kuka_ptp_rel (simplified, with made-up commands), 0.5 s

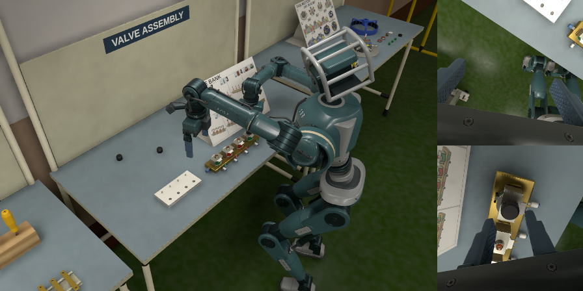R joints 87 27 -78 114 92 -100 169, 370 -59 929, 0 0 -100, -99 -15 0, 38. L joints -9 136 19 78 134 -103 5, 395 427 1189, 0 0 -100, 0 -100 0, 110. Torso joints 320. Base. Camera -58 1302 2039, 30 -69 -66, -92 -39 0

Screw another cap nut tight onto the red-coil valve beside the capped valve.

R: PTP_REL {A1 -0.06, A2 -0.03, A3 0.01, A4 -0.10, A5 -0.05, A6 -0.02, A7 -0.08}
L: PTP_REL {A1 -0.13, A2 0.02, A3 0.01, A4 -0.08, A5 0.01, A6 0.04, A7 -0.04}
SET_base({forward -12.0, left -27.2, turn_left 9.35})
